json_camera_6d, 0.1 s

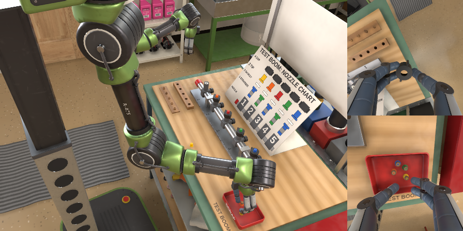R 237 310 1081, 3 80 60, 38 54 -75, 24, tips 0 -21 146, 12 20 147, -12 19 146. L 80 -332 1557, -3 71 71, 19 -69 70, 22, tips 0 20 144, 12 -20 146, -12 -19 146. Base. Camera 1904, 3 -71 -70
{"right": {"position": [0.237, 0.310, 1.081], "rotation": [0.923, -0.253, 0.289, 0.383, 0.541, -0.749], "gripper": 0.024, "thumb": [0.000, -0.021, 0.146], "index": [0.012, 0.020, 0.147], "middle": [-0.012, 0.019, 0.146]}, "left": {"position": [0.080, -0.332, 1.557], "rotation": [-0.981, -0.155, 0.116, 0.192, -0.692, 0.696], "gripper": 0.022, "thumb": [0.000, 0.020, 0.144], "index": [0.012, -0.020, 0.146], "middle": [-0.012, -0.019, 0.146]}, "base": [0.000, 0.000, 0.000]}

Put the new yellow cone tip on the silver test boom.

{"right": {"position": [0.213, 0.269, 1.105], "rotation": [0.953, -0.194, 0.233, 0.302, 0.561, -0.771], "gripper": 0.024, "thumb": [0.000, -0.021, 0.146], "index": [0.012, 0.020, 0.147], "middle": [-0.012, 0.020, 0.146]}, "left": {"position": [0.079, -0.332, 1.557], "rotation": [-0.981, -0.154, 0.117, 0.192, -0.691, 0.697], "gripper": 0.007, "thumb": [0.000, -0.004, 0.133], "index": [0.012, 0.001, 0.138], "middle": [-0.012, 0.003, 0.137]}, "base": [0.000, 0.000, 0.000]}
